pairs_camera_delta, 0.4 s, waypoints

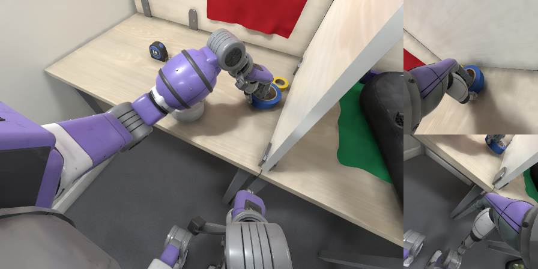R 80 211 415, -11 69 72, 46 -60 65, 96, tips 15 -12 123, 21 106 124, 4 106 125, -13 107 122. L 174 -118 542, 10 50 86, -93 36 -10, 12, tips 15 -31 124, 21 -60 126, 5 -56 124, -13 -59 122. Camera 435, 0 -53 -85

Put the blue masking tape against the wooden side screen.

R: middle middle_x=+0 middle_y=+0 middle_z=+0 ring ring_x=+0 ring_y=+0 ring_z=+0 | L: position x=+12 y=+13 z=+10 rotation rx=+0.0 ry=+0.1 rz=+0.0 grip=-12 thumb thumb_x=+1 thumb_y=-23 thumb_z=-8 index index_x=-1 index_y=+15 index_z=-5 middle middle_x=+0 middle_y=+4 middle_z=-2 ring ring_x=+0 ring_y=+4 ring_z=-1
